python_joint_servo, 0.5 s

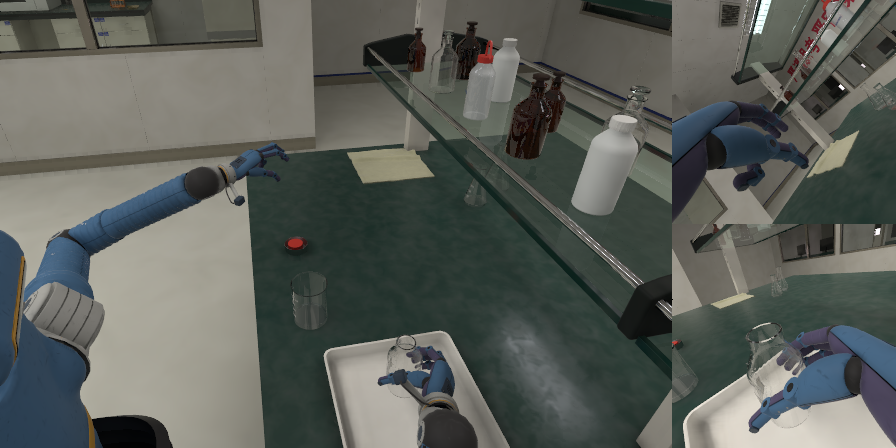R joints 90 38 -81 108 97 -31 52, 682 103 109, -37 73 -57, 87 48 5, 71, tips 14 -1 144, 23 83 143, 6 88 143, -11 87 138. L joints 139 118 -107 133 23 -59 55, 496 746 230, 62 44 -65, -53 -37 -76, 49, tips 24 -39 144, 24 -103 142, 6 -104 142, -9 -23 72. Torso joints 242. Camera 447 -427 846, 16 81 -56, 98 -20 0
right.servo_j([1.578, 0.668, -1.418, 1.879, 1.688, -0.546, 0.911])
right.gripper.move(0.071)
right.move_thumb(0.014, -0.001, 0.144)
right.move_index(0.023, 0.083, 0.143)
right.move_middle(0.006, 0.088, 0.143)
right.move_ring(-0.011, 0.087, 0.138)
left.servo_j([2.431, 2.067, -1.859, 2.327, 0.396, -1.036, 0.961])
left.gripper.move(0.049)
left.move_thumb(0.024, -0.039, 0.144)
left.move_index(0.024, -0.103, 0.142)
left.move_middle(0.006, -0.104, 0.142)
left.move_ring(-0.009, -0.023, 0.072)
torso.move(0.242)

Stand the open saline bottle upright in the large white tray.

right.servo_j([1.518, 0.673, -1.437, 1.865, 1.707, -0.513, 0.898])
right.gripper.move(0.056)
right.move_thumb(0.015, 0.028, 0.147)
right.move_index(0.021, 0.061, 0.138)
right.move_middle(0.006, 0.077, 0.141)
right.move_ring(-0.010, 0.081, 0.138)
left.move_thumb(0.025, -0.039, 0.144)
left.move_index(0.024, -0.104, 0.142)
left.move_middle(0.005, -0.103, 0.142)
left.move_ring(-0.009, -0.023, 0.071)
